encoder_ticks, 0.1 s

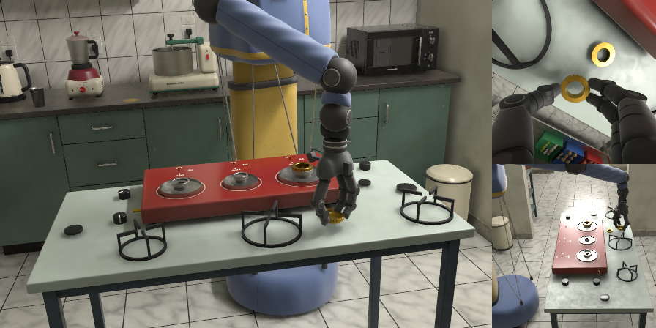R joints 84 28 -113 61 -65 7 18, 939 -300 48, 0 0 -100, -31 95 0, 45, tips 0 -34 176, 15 34 178, -15 33 178. Torso joints 870. Base. Camera 1953 -949 632, -87 35 -34, 39 92 -5
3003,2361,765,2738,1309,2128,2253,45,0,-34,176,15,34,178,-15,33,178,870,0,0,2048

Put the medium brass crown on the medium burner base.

3025,2372,775,2759,1285,2131,2258,30,0,-22,173,15,24,175,-15,24,176,870,0,0,2048
